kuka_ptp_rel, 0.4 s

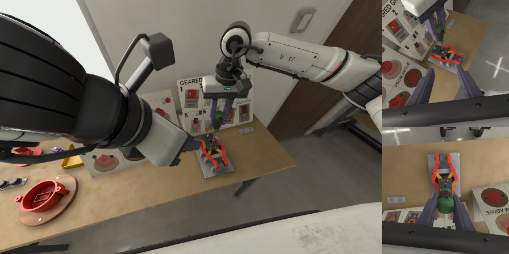R joints 92 39 -82 101 -87 99 70, 457 -169 223, 0 0 -100, 13 99 0, 33. L joints 97 26 -71 136 -102 83 -118, 331 -36 316, 37 -46 -81, -77 -64 0, 52. Torso joints 400. Base. Head -10 49. Camera 147 -14 566, 65 -12 -75, -17 -98 0

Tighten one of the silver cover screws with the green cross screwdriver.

R: PTP_REL {A1 0.59, A2 0.22, A3 -1.20, A4 0.12, A5 0.04, A6 -0.83, A7 50.84}
R: GRIP(0.1)
L: PTP_REL {A1 -0.25, A2 0.02, A3 -0.30, A4 0.18, A5 -0.45, A6 -0.10, A7 0.11}
SET_torso({t1 2.3})
